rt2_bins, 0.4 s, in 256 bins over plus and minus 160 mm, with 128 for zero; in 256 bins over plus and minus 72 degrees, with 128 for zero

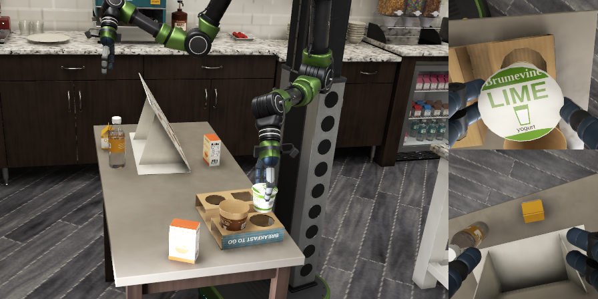R 566 -358 326, 9 0 -100, -41 -91 -4, 79, tips 0 -48 146, 12 48 147, -12 47 147. L 341 419 149, 0 -1 -100, 37 93 -1, 62, tips 0 38 145, 12 -41 147, -12 -41 147. Base. Camera 1110 1503 811, -46 -80 -38, -88 48 6

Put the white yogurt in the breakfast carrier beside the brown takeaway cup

0 128 128 128 128 128 128 96 128 128 128 128 128 128 128 128 128 128 128 122 128 128 128 160 128 128 128 128 128 128 128 128 128 128 128 128
